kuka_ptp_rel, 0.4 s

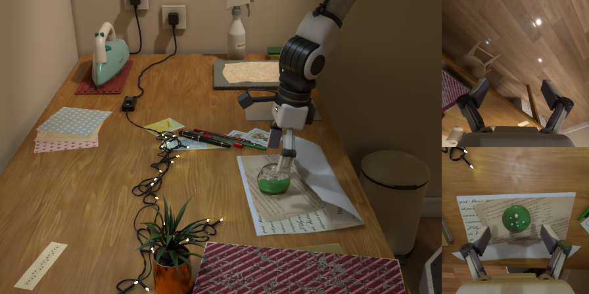R joints 105 15 63 -15 -33 -144, 687 -415 829, 13 -11 -99, -64 -77 0, 92. L joints 122 0 68 0 -53 0, 680 248 989, 0 0 -100, 0 100 0, 96. Torso joints 685. Camera 1439 154 1366, -63 -61 -48, -70 72 0

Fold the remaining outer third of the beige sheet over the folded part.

R: PTP_REL {A1 -4.43, A2 -0.16, A3 -2.88, A4 1.57, A5 1.59, A6 -1.04}
